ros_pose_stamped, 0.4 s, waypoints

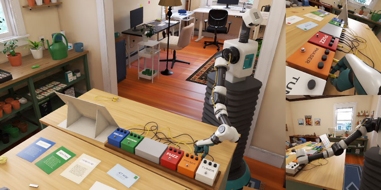R 409 -643 49, 20 -28 -94, -87 -49 -3, 0, tips 8 37 123, 16 58 125, 6 45 63, -11 43 56, -22 42 51. Base. Camera 1229 -1401 1051, -79 38 -48, 43 90 0
pose: {position: {x: 0.4088, y: -0.6428, z: 0.0489}, orientation: {x: 0.850, y: -0.497, z: 0.159, w: 0.074}}
gripper: {position: 0.0000}
thumb: {thumb_x: 0.0081, thumb_y: 0.0368, thumb_z: 0.1226}
index: {index_x: 0.0159, index_y: 0.0578, index_z: 0.1251}
middle: {middle_x: 0.0063, middle_y: 0.0450, middle_z: 0.0630}
ring: {ring_x: -0.0105, ring_y: 0.0426, ring_z: 0.0559}
little: {little_x: -0.0217, little_y: 0.0417, little_z: 0.0510}
base: {forward: 0.0000, left: 0.0000, turn_left: 0.000}

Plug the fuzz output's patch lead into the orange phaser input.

pose: {position: {x: 0.4078, y: -0.6410, z: 0.0473}, orientation: {x: 0.851, y: -0.494, z: 0.164, w: 0.075}}
thumb: {thumb_x: 0.0156, thumb_y: 0.0424, thumb_z: 0.1219}
index: {index_x: 0.0177, index_y: 0.0490, index_z: 0.1224}
middle: {middle_x: 0.0063, middle_y: 0.0450, middle_z: 0.0628}
ring: {ring_x: -0.0106, ring_y: 0.0426, ring_z: 0.0558}
little: {little_x: -0.0216, little_y: 0.0425, little_z: 0.0502}
base: {forward: 0.0001, left: 0.0000, turn_left: 0.000}
